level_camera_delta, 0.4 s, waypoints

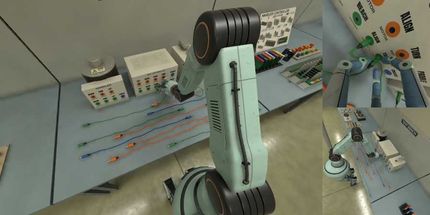R 27 604 594, -33 58 74, 67 -41 62, 30, tips 0 -23 147, 20 12 147, -20 12 147. Base. Head -22 55. Camera 670, 0 82 57, 100 0 0

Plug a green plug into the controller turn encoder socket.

R498506500514501507501t500500500i501500500m500500500 B500500500
